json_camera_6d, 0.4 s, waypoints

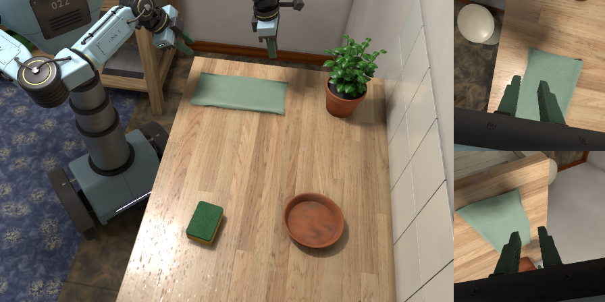R -110 -306 1237, 56 30 77, 8 -95 31, 26. L 135 -295 1239, 21 60 77, -16 80 -58, 26. Camera 1877, 0 -58 -81
{"right": {"position": [-0.110, -0.306, 1.237], "rotation": [-0.825, 0.114, 0.554, 0.075, -0.949, 0.308], "gripper": 0.026}, "left": {"position": [0.135, -0.295, 1.239], "rotation": [0.965, 0.003, -0.263, -0.160, 0.799, -0.579], "gripper": 0.026}}

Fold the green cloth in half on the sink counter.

{"done": true}
